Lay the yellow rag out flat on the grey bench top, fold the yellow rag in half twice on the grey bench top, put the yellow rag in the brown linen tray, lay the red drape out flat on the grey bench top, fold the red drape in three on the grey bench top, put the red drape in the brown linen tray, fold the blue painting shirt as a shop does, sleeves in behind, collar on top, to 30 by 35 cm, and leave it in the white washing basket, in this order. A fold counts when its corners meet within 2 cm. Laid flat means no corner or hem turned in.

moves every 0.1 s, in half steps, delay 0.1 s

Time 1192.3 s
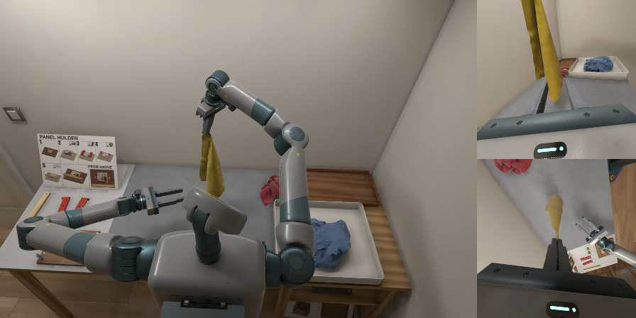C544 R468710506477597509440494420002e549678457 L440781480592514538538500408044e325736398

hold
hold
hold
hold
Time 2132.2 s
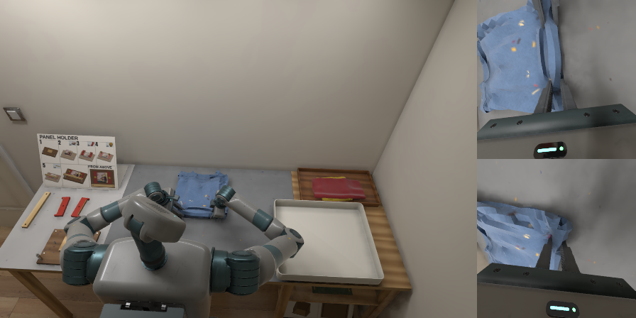C544 R471831486473593525495525403020e557788421 L432831488535591522497525403019e336784433

hold
R501528490491500498490 L501524487493502502490
R502530489 L501526484
R502530489491498498491 L502528486493502502492
R502530489491500498491 L502528486493502502492
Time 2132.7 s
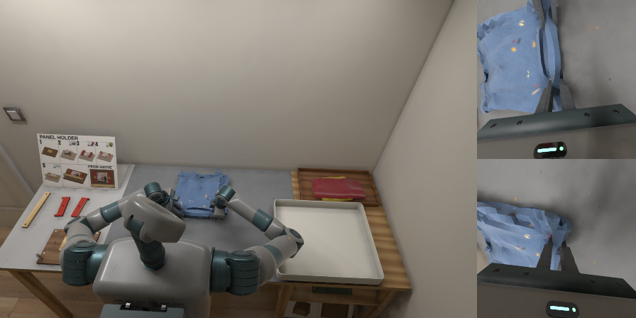C544 R471831485473593525495525403018e557788421 L432831488535591522496525403016e335784433

R502530489491500498491 L501528487493502502492
L501526487493500502492
L501528487493500502493
hold
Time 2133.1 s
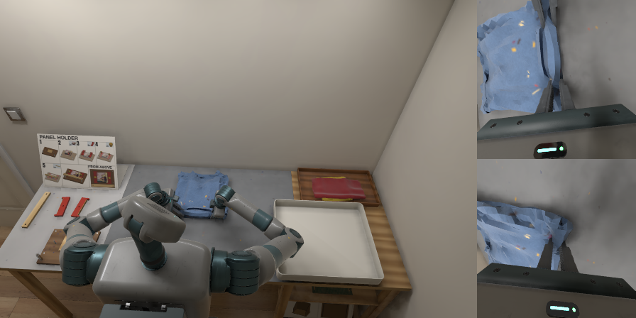C544 R471831485474593525496525403016e557788421 L432831488535591522496525403015e335785432

hold
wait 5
R502528491 L501526487
R504522493 L502518489
R505510494 L502508491489502503500
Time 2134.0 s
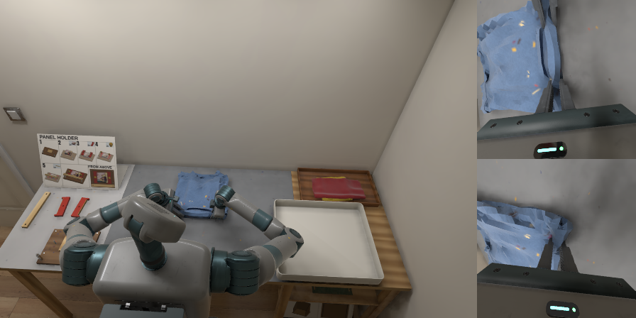C544 R471831485474593525496525403016e557787422 L432831488535591523496526403015e335785432

R506494500492500500500 L504492496
R506476505 L506474500
R505460510494502500493 L504458504
R502448513497502500494 L503446511497500500494
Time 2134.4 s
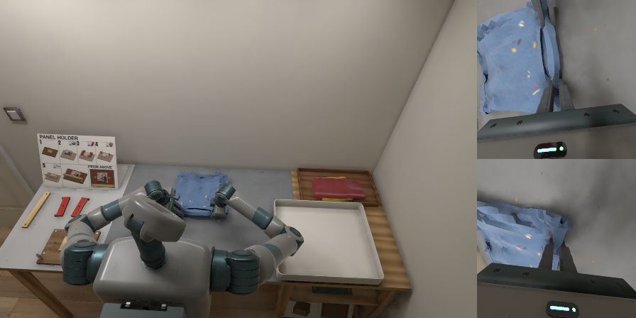C544 R472829486474594522496522402012e557786424 L432829488534592519495522402012e336783435

R501440514499502499494 L501442514497500500494
R501438514500500500495 L502442515500500500494
R499440516500500500495 L499442516
R499440516 L499442516
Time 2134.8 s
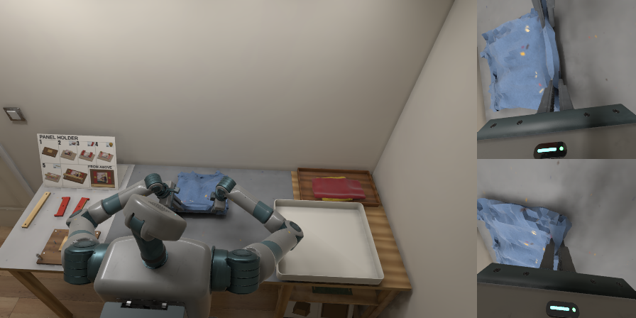C544 R472820488474594521495521402010e556781428 L433820490534592518495521402011e337778439

R498440517e487476529 L499440516
R499438516 L502440515
R499438516 L502440515
R501440514 L502440515499500501500
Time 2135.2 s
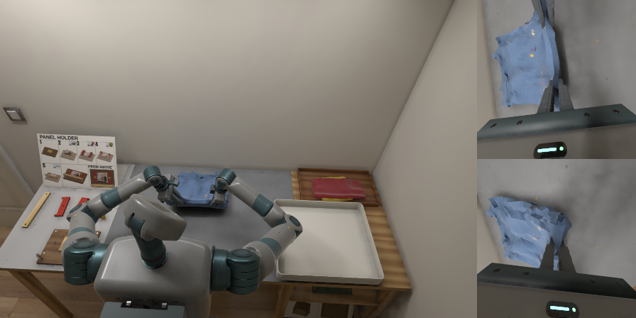C544 R472811491474594521495521402010e555778431 L433811493534592518495521402011e338775442

R501442514499500499500 L501442514497500500500
R499444513 L502442515
R499442516 L501442514
R498444514497500500500 L504442514e518474525
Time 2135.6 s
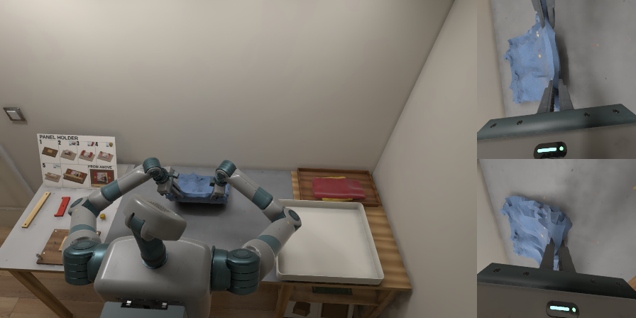C544 R472802494474594521496520402010e554773436 L433802496534592517495520402011e340769447

R501452511 L502452510
R502466507 L502464507499500501500
L500478503
hold
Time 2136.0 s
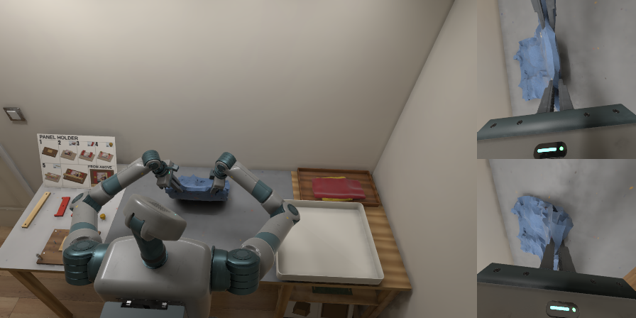C544 R472794496474595519495519402010e552767440 L433794498534593516495519402011e342765450

hold
hold
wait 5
R500490500 L501490501501500499500
R500478506501500501500e503478508 L500480506
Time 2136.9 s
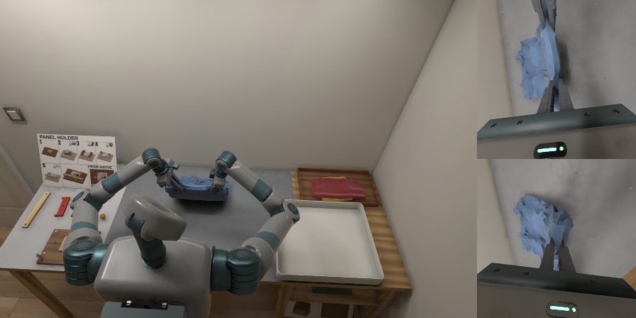C544 R472793496474595519496519402010e552767440 L433793498534593516495519402011e342765451

R501460511e509458517 L498462509
R501448514503500500500 L495450512501500499500
R501440514503500500500 L495442512
R501436514 L496438513503500497500
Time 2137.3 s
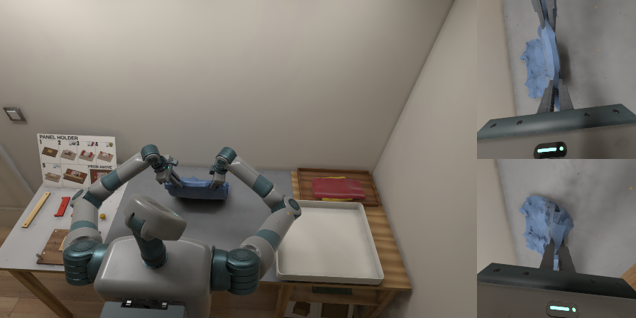C544 R472788498474594520496520402010e553762442 L433787500535592517495519402011e342762452

R502434513503500500500e504446520 L498436511
R502434510e509436519 L498436509
R502434507503500500500 L497436506
R500436503 L496434504
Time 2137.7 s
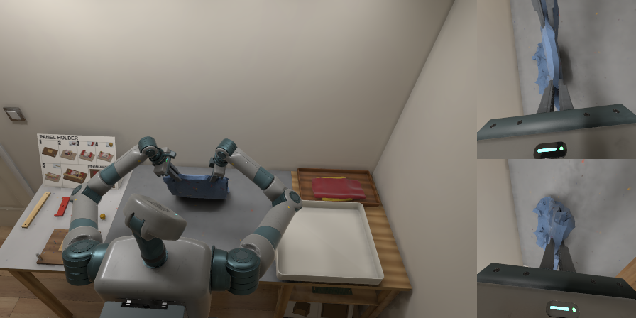C544 R472776501474594521496521402010e554751446 L432776502536592518496520402011e343755455

R501436499501500501500e506444514 L496434502e501452517
R503436497e512434511 L496432499e494440516
R503434494 L497432494
R501432493 L498432493
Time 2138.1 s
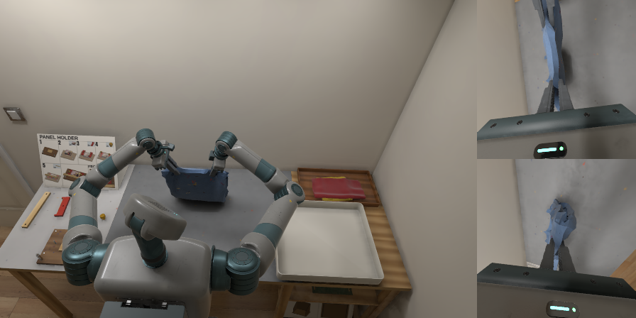C544 R473767501473594522496521402010e555744448 L432767503536592518496521402011e343749457

R501432493e502442510 L500434492e496442513
R500432492e506432508 L499434489e491434510
R502434486 L498436485
R503434479 L496436478
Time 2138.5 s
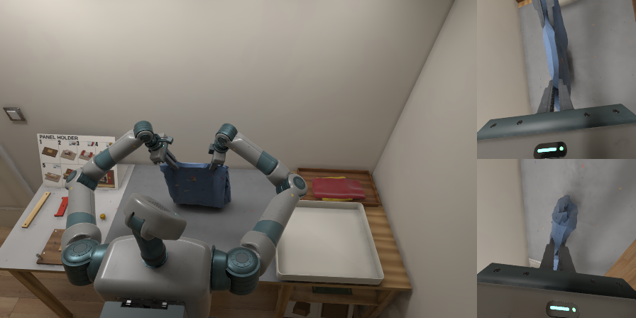C544 R472756500473594522496521402010e556732450 L432756502535592518496521402011e342737459

R501438472e507446501 L499438472
R501442469e513438498 L499442469e494452503
R500452473 L499452472e487452499
R500464479 L497466476
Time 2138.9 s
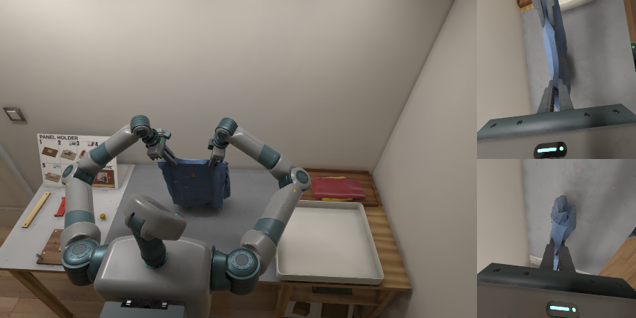C544 R473746496473594522495522402010e558723449 L432747498535592518496521402011e341729460

R501480484 L496480483e487474496
hold
R501496496
hold
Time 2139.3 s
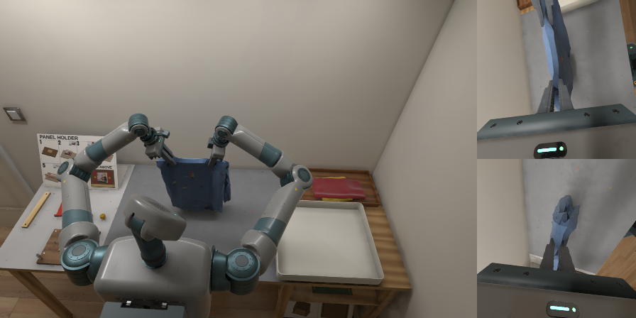C544 R473744494473594522496521402010e559721449 L431744496536592518496521402011e339726460

hold
hold
hold
hold
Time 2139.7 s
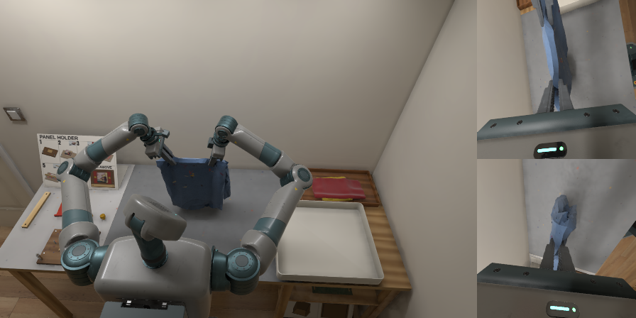C544 R473744494473594522496521402010e559721449 L431744496536592518496520402011e339726459

hold
hold
hold
hold
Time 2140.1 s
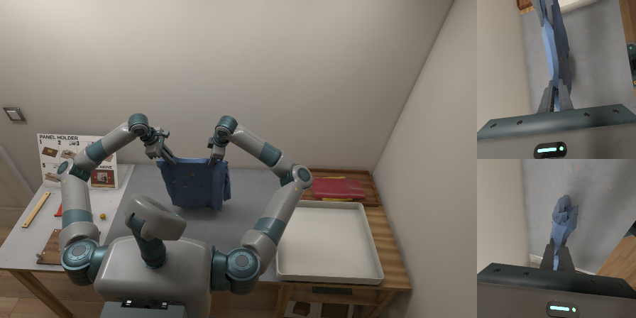C544 R473744494473594522496521402010e559721449 L431744496536592517496520402011e339726459

hold
hold
hold
hold
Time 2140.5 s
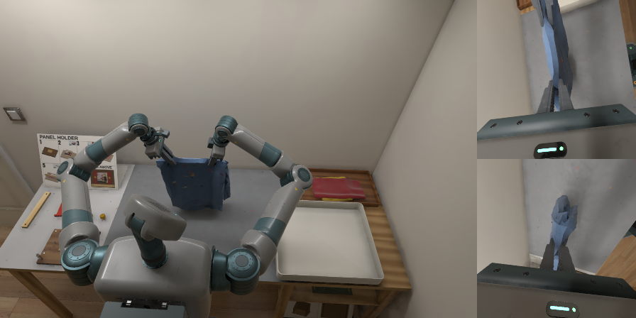C544 R473744494473594522496521402010e559721449 L431744496536592517496520402011e339726459

hold
hold
hold
hold
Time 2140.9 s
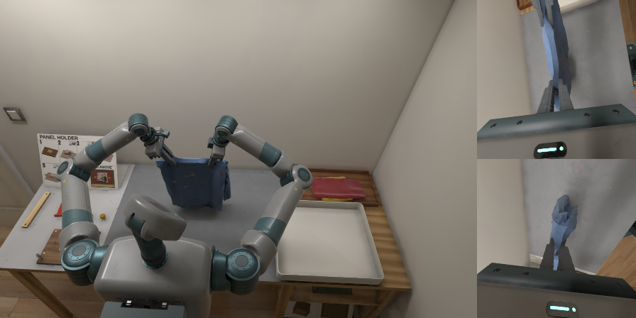C544 R473744494473594522496521402010e559721449 L431744496536592518496520402011e339726459

hold
hold
hold
hold
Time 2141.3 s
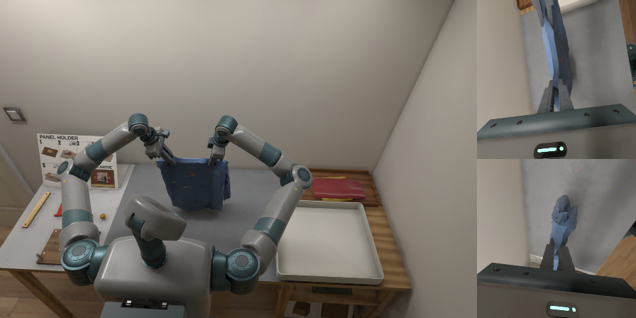C544 R473744494473594522496521402010e559721449 L431744496536592517496520402011e339726459

hold
hold
hold
hold
hold
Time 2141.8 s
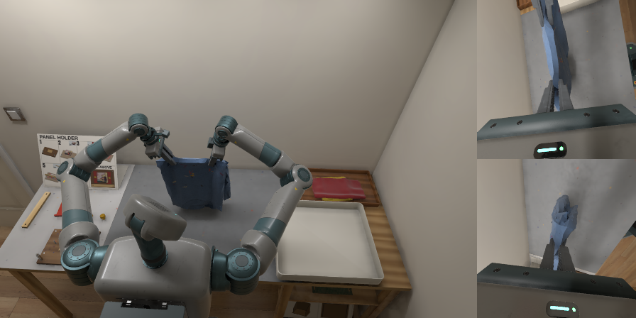C544 R473744494473594522496521402010e559721449 L431744496536592518496520402011e339726459

hold
hold
hold
R505488491 L504486493501500501500
R511476485e507480495 L511474485e509492505
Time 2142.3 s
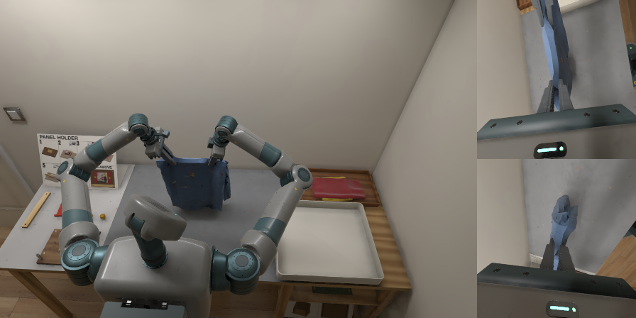C544 R473744494473594522496521402010e559721449 L431744496536592518496520402011e339726460

R520458475e521452486 L520456475
R528444466e530440479 L528442466e520450510
R539446454499500499500 L543444455501500501500e523434510
R547454445 L556454448
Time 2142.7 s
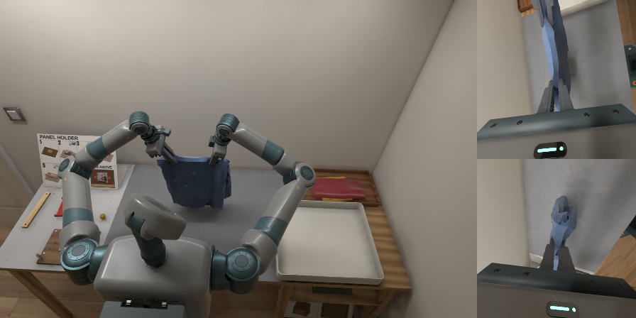C544 R475739492473594522495521402010e562715447 L434739493535592518496521402011e341722461

R552468442 L565468443
R557480443 L569480441500498500500
R560488443499498499500 L569488441
R564494442 L568492440
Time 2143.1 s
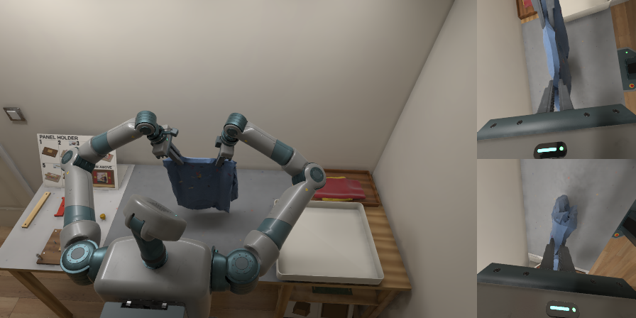C544 R484733482474594521495521402010e571711440 L445733484534592519496521402011e350712464

R562494440499496499500 L566496439500498500500
R561494439 L566496436500496500500
R559494441499496499500 L569496436
R560496443499496499500 L571496437500496500500
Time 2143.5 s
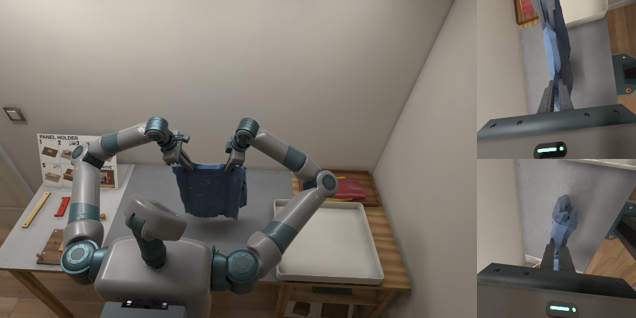C544 R494733473474594520497520402010e581712432 L456733474534592519498521402011e360709466

R563498446497494500500 L571498437500496500500
R564500447497494500500 L569498439500494500500
R567500447499494499500 L568498440
R567498444499494499500 L567500442499494499500
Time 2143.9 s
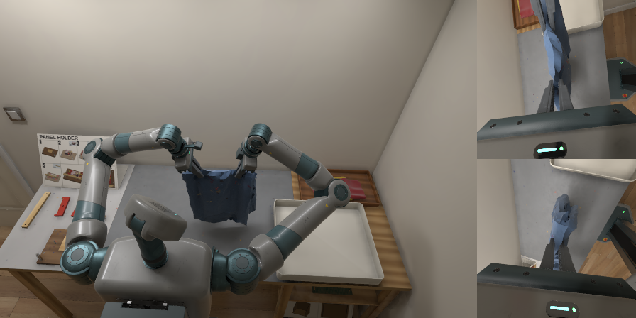C544 R505733464473594519500520402010e590714422 L468733464533592520500521402011e373705468

R567496444499494499500 L567498442499494499500
R567496444499494499500e550504424 L567496442500494497500
R568496446499492499500 L567496442500494497500
R568496449499492499500 L568498443499494499500
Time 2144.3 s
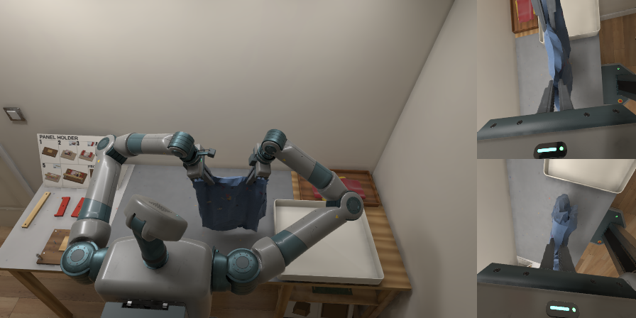C544 R516733456473595517503519402010e598715409 L479733455533592521504521402011e385701469

R571498448499492499500 L568498443499494499500
R574498451499492499500 L568496443499492499500
R576498452 L569494441499492499500
R574496454500492500500 L571494437499492499500
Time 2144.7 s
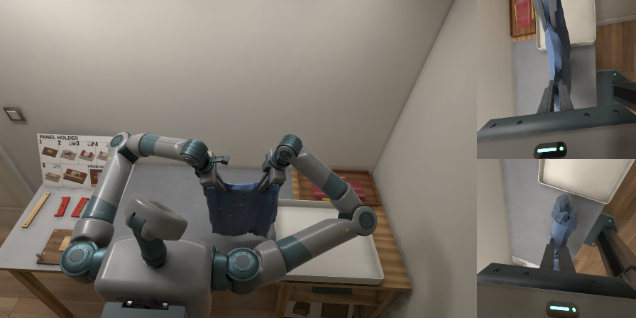C544 R528733448472595516508518402010e605716395 L491733446532592521507520402011e399697467

R571494454500492500500 L571496437499494499500
R570496453500492500500 L571498437500494497500e578466474
R571496451497492500500 L568500440499492499500e569452468
R570498453497492500500 L562500443499492499500
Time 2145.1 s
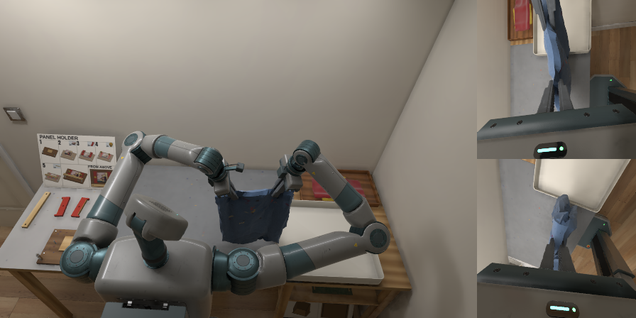C544 R540733441471595514511518402010e609716380 L503732436531592522511519402011e413691463

R558498460 L550498451
R543498471 L535500464500496497500
R523496483501498499500 L519498479
hold
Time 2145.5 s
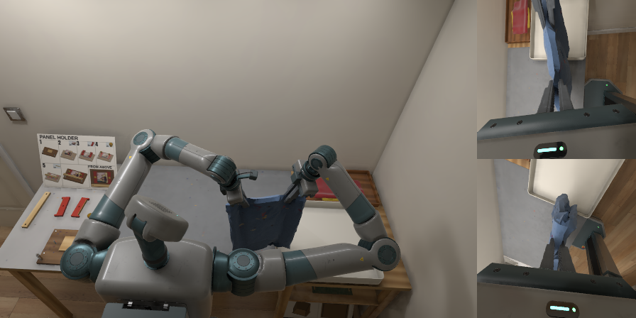C544 R550733435470595513514517403010e611716370 L511733429531592522514518403011e420688459

hold
hold
R497498497500498500500 L498498496500500500500
hold
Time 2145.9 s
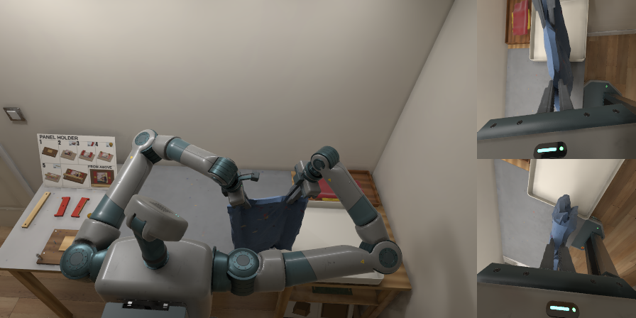C544 R551733435471595513515518403010e611716369 L512733429531592522515518403011e421688459

hold
hold
hold
L496496499
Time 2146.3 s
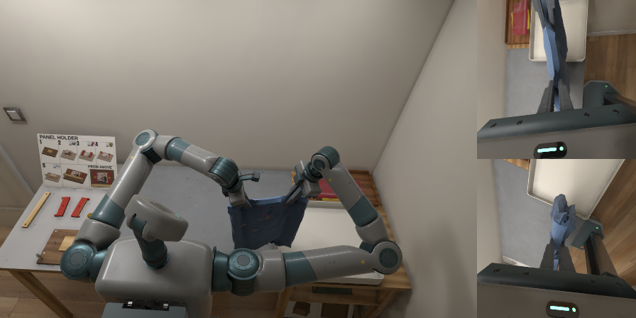C544 R551733434470595512515518403010e611716369 L512733429531592522515518403011e421688459

R496496499 L493496499
hold
hold
hold
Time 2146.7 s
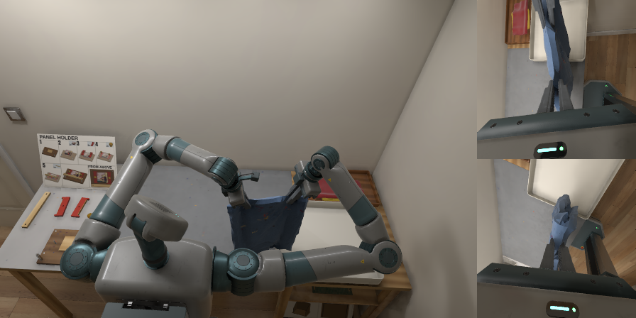C544 R551733435470595512515518403010e611716370 L511733429531592522515518403011e421688459

hold
hold
hold
hold
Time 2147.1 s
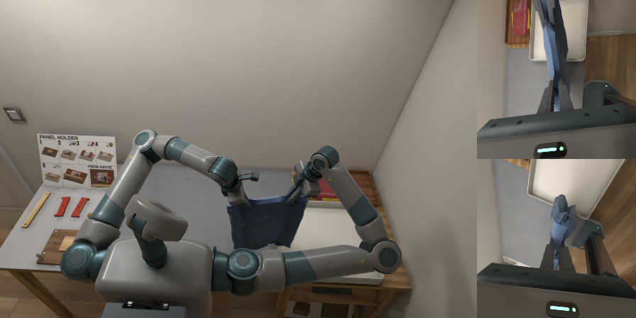C544 R551733435470595512515518403010e611716370 L511733429531592522515518403011e420688459

hold
hold
hold
hold
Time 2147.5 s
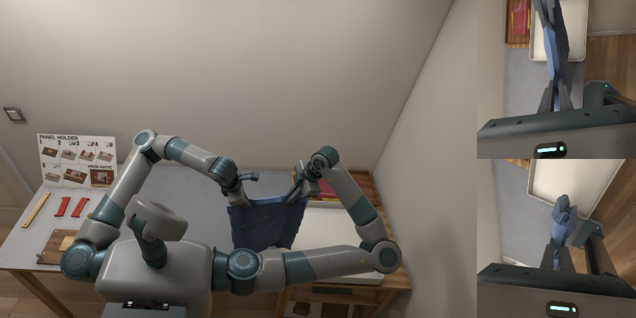C544 R551733435470595512515518403010e611716370 L511733429531592522515518403011e420688459

hold
hold
hold
hold
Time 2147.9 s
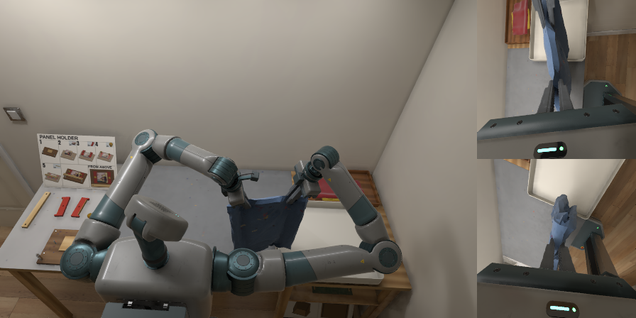C544 R551733435470595512515518403010e611716370 L511733429531592522515518403011e420688459

hold
hold
hold
hold
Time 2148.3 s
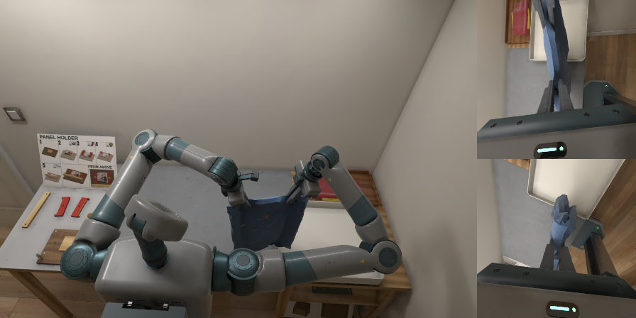C544 R551733435470595512515518403010e611716370 L511733429531592522515518403011e420688459

hold
hold
hold
hold
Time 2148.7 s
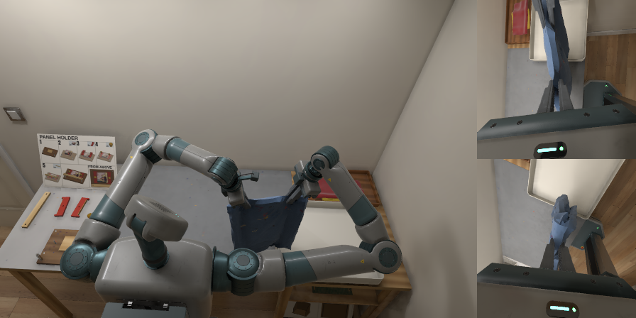C544 R551733435470595512515518403010e611716370 L511733429531592522515518403011e420688459

hold
hold
hold
hold
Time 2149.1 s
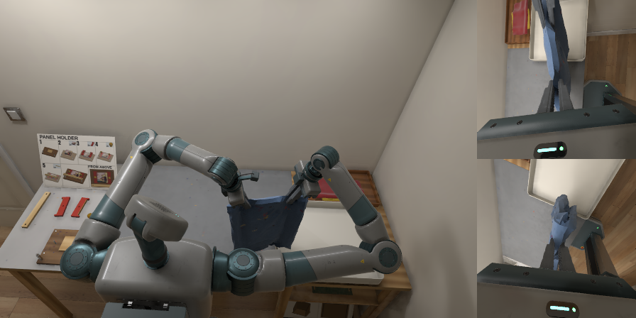C544 R551733435470595512515518403010e611716370 L511733429531592522515518403011e420688459

B500497499
B501489494
B502478488
B502467482
